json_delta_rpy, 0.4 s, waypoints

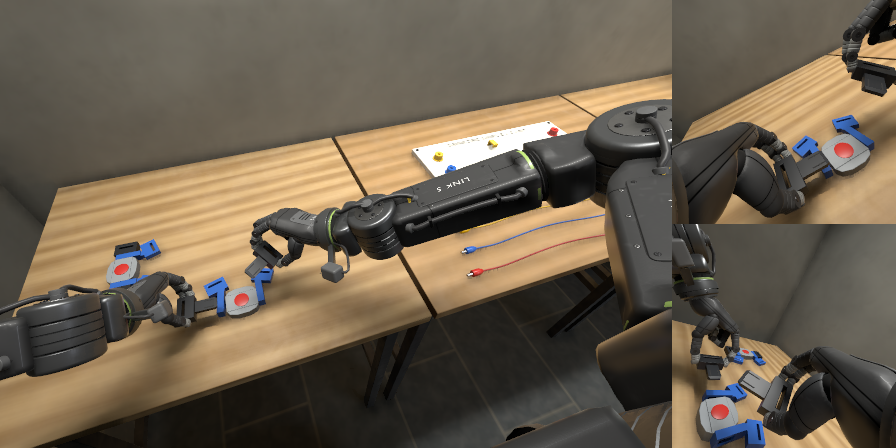R 476 -13 909, 14 49 -86, 69 57 44, 36, tips 13 16 104, 20 64 105, 6 64 105, -8 36 47, -18 35 43. L 447 140 855, 0 -32 -95, -100 -1 0, 36, tips 11 -14 104, 20 -63 105, 6 -63 105, -8 -36 47, -18 -35 43. Base. Camera 129 -23 1347, 64 -19 -74, -29 -96 0

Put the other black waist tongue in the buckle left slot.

{"right": {"position": {"x": 8.3, "y": -3.1, "z": -11.4}, "rotation": {"roll": -1.6, "pitch": 6.2, "yaw": -12.3}, "grip": 0.26, "thumb": {"thumb_x": 2.9, "thumb_y": 34.9, "thumb_z": -13.0}, "index": {"index_x": -1.9, "index_y": -19.1, "index_z": -5.0}, "middle": {"middle_x": -0.6, "middle_y": -17.2, "middle_z": -6.0}, "ring": {"ring_x": -0.1, "ring_y": 0.1, "ring_z": -0.2}, "little": {"little_x": 0.2, "little_y": 0.0, "little_z": 0.0}}, "left": {"position": {"x": 3.7, "y": 10.4, "z": -4.8}, "rotation": {"roll": 0.0, "pitch": -0.1, "yaw": 0.0}, "grip": 0.26, "thumb": {"thumb_x": 2.4, "thumb_y": -26.0, "thumb_z": -6.9}, "index": {"index_x": -1.5, "index_y": 13.5, "index_z": -3.3}, "middle": {"middle_x": -0.6, "middle_y": 13.0, "middle_z": -4.0}, "ring": {"ring_x": -0.5, "ring_y": 0.5, "ring_z": -0.4}, "little": {"little_x": 0.5, "little_y": 0.4, "little_z": 0.3}}, "base": {"forward": 0.1, "left": 0.1, "turn_left": 0.0}}
